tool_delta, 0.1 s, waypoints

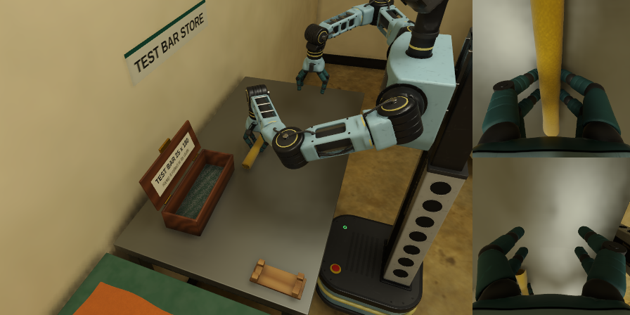R 268 728 1258, 0 100 0, 92 0 -39, 79, tips 19 -48 131, 19 48 131, -19 48 131, -19 -48 131. L 30 828 1019, 0 100 0, -91 0 42, 22, tips 19 16 131, 19 -21 132, -19 -21 132, -19 17 131. Base. Camera 849, -4 66 75, 100 7 0

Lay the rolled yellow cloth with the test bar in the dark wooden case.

R500501500500501499500t500500500i500500500m500500500r500500500 L500500430500500500485t500472485i500543474m500542474r500461474 B500500500
